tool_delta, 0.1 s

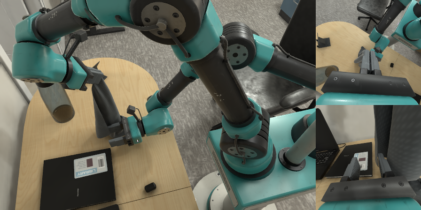R -169 769 465, -96 8 -27, -27 0 96, 48. L -184 514 516, 58 67 46, 61 0 -79, 2. Camera 862, 0 78 62, 100 0 0

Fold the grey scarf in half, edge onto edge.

R492495508500500500500 L500500500500500500498
